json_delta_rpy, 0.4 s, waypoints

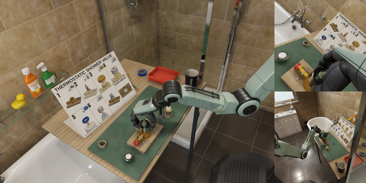R 642 292 920, 0 0 -100, 100 0 0, 49, tips 20 20 149, 31 88 150, 8 88 150, -13 51 67. Camera 342 872 1691, 36 -67 -65, -91 -41 -9

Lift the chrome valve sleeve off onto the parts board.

{"arm": {"position": {"x": -1.0, "y": -0.4, "z": 7.3}, "grip": 0.30, "thumb": {"thumb_x": 1.9, "thumb_y": 26.4, "thumb_z": -5.2}, "index": {"index_x": -1.2, "index_y": -13.2, "index_z": -2.2}, "middle": {"middle_x": -0.3, "middle_y": -12.3, "middle_z": -3.4}, "ring": {"ring_x": 0.0, "ring_y": -0.5, "ring_z": 0.3}}}
